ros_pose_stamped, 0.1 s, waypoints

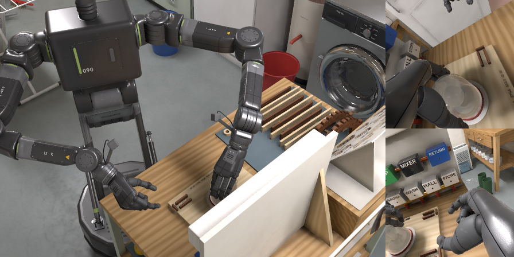R 556 77 1009, 4 82 -57, 100 -5 0, 30, tips 15 16 124, 15 78 126, 7 44 74, -10 40 66, -21 39 60. L 532 302 969, -1 0 -100, -65 76 1, 96, tips 15 10 123, 21 -103 125, 4 -105 126, -13 -105 121, -28 -103 103. Base. Camera 1331 5 2107, -67 17 -72, 27 96 -2
right_pose: {position: {x: 0.5561, y: 0.0767, z: 1.0091}, orientation: {x: -0.644, y: -0.610, z: -0.335, w: 0.319}}
right_gripper: {position: 0.0303}
right_thumb: {thumb_x: 0.0153, thumb_y: 0.0157, thumb_z: 0.1244}
right_index: {index_x: 0.0153, index_y: 0.0782, index_z: 0.1257}
right_middle: {middle_x: 0.0066, middle_y: 0.0439, middle_z: 0.0744}
right_ring: {ring_x: -0.0099, ring_y: 0.0399, ring_z: 0.0659}
right_little: {little_x: -0.0212, little_y: 0.0387, little_z: 0.0598}
left_pose: {position: {x: 0.5317, y: 0.3020, z: 0.9694}, orientation: {x: 0.344, y: -0.939, z: -0.003, w: 0.005}}
left_gripper: {position: 0.0960}
left_thumb: {thumb_x: 0.0154, thumb_y: 0.0104, thumb_z: 0.1232}
left_index: {index_x: 0.0212, index_y: -0.1028, index_z: 0.1252}
left_middle: {middle_x: 0.0044, middle_y: -0.1050, middle_z: 0.1256}
left_ring: {ring_x: -0.0127, ring_y: -0.1048, ring_z: 0.1211}
left_little: {little_x: -0.0279, little_y: -0.1030, little_z: 0.1030}
base: {forward: 0.0000, left: 0.0000, turn_left: 0.000}

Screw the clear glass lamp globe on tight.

right_pose: {position: {x: 0.5558, y: 0.0772, z: 1.0087}, orientation: {x: -0.646, y: -0.607, z: -0.333, w: 0.320}}
right_gripper: {position: 0.0298}
right_thumb: {thumb_x: 0.0152, thumb_y: 0.0158, thumb_z: 0.1244}
right_index: {index_x: 0.0153, index_y: 0.0789, index_z: 0.1256}
right_middle: {middle_x: 0.0066, middle_y: 0.0439, middle_z: 0.0737}
right_ring: {ring_x: -0.0099, ring_y: 0.0399, ring_z: 0.0658}
right_little: {little_x: -0.0209, little_y: 0.0386, little_z: 0.0599}
left_pose: {position: {x: 0.5332, y: 0.2990, z: 0.9689}, orientation: {x: 0.548, y: -0.836, z: -0.002, w: 0.002}}
left_thumb: {thumb_x: 0.0154, thumb_y: 0.0105, thumb_z: 0.1232}
left_index: {index_x: 0.0208, index_y: -0.1056, index_z: 0.1245}
left_middle: {middle_x: 0.0044, middle_y: -0.1057, middle_z: 0.1257}
left_ring: {ring_x: -0.0127, ring_y: -0.1047, ring_z: 0.1211}
left_little: {little_x: -0.0277, little_y: -0.1030, little_z: 0.1031}
base: {forward: 0.0002, left: -0.0003, turn_left: 0.000}
